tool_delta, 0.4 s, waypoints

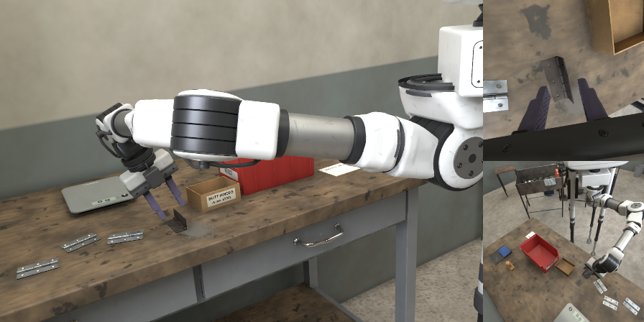R -194 365 888, 32 93 18, 81 -37 45, 40. Camera 413, -3 29 96, 100 9 0

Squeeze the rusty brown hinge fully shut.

R499497527500500500492
